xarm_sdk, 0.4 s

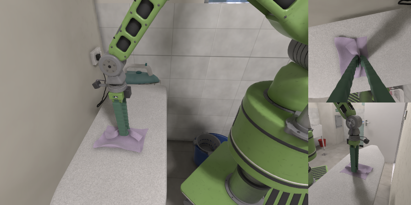R 518 421 912, 0 0 -100, 67 -74 0, 2. Camera 54 646 1426, 61 -53 -59, -66 -75 0
arm.set_servo_cartesian([517.7, 420.5, 911.5, 179.9, 0.0, 42.4])
arm.set_gripper_position(15)

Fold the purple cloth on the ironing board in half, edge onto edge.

arm.set_servo_cartesian([517.8, 420.7, 911.6, 179.9, 0.0, 42.4])
arm.set_gripper_position(258)
